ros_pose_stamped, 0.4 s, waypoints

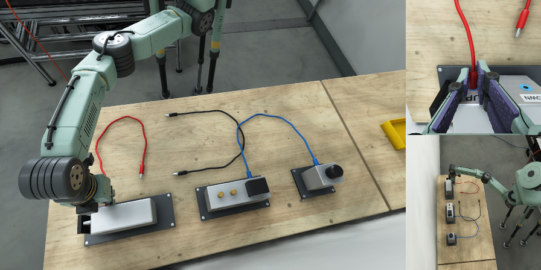R 802 -347 72, -1 0 -100, 0 100 0, 12. Camera 928 -151 675, -40 15 -90, 20 98 7
pose: {position: {x: 0.8019, y: -0.3468, z: 0.0720}, orientation: {x: 0.000, y: -1.000, z: -0.001, w: 0.006}}
gripper: {position: 0.0118}

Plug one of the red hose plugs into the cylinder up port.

pose: {position: {x: 0.7992, y: -0.3460, z: 0.0715}, orientation: {x: -0.005, y: -1.000, z: 0.001, w: 0.001}}
gripper: {position: 0.0000}
